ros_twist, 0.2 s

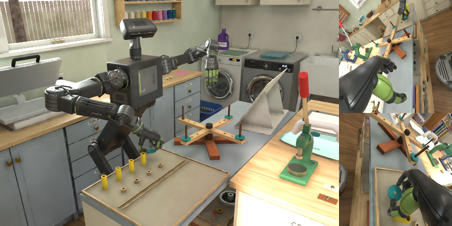R 369 -330 40, 0 0 -100, 60 80 0, 24, tips 16 20 107, 17 72 108, 6 45 64, -10 42 57, -22 41 52. L 317 289 206, -1 0 -100, -46 89 0, 72, tips 15 -3 124, 21 -90 125, 4 -90 126, -12 -91 121, -28 -93 108. Base. Camera 1088 -1209 663, -54 76 -36, 82 57 -2

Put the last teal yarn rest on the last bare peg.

right_twist: {linear: {x: -0.004, y: -0.007, z: 0.104}, angular: {x: 0.00, y: 0.00, z: 0.00}}
right_gripper: {position: 0.008}
right_thumb: {thumb_x: 0.000, thumb_y: 0.000, thumb_z: 0.000}
right_index: {index_x: 0.000, index_y: 0.000, index_z: 0.000}
right_middle: {middle_x: 0.000, middle_y: 0.000, middle_z: 0.000}
right_ring: {ring_x: 0.000, ring_y: 0.000, ring_z: 0.000}
right_little: {little_x: 0.000, little_y: 0.000, little_z: 0.000}
left_twist: {linear: {x: 0.000, y: 0.000, z: 0.000}, angular: {x: 0.00, y: 0.00, z: 0.00}}
left_gripper: {position: 0.072}
left_thumb: {thumb_x: 0.000, thumb_y: 0.000, thumb_z: 0.000}
left_index: {index_x: 0.000, index_y: 0.000, index_z: 0.000}
left_middle: {middle_x: 0.000, middle_y: 0.000, middle_z: 0.000}
left_ring: {ring_x: 0.000, ring_y: 0.000, ring_z: 0.000}
left_little: {little_x: 0.000, little_y: 0.000, little_z: 0.000}
cmd_vel: {linear: {x: 0.000, y: 0.000}, angular: {z: 0.00}}
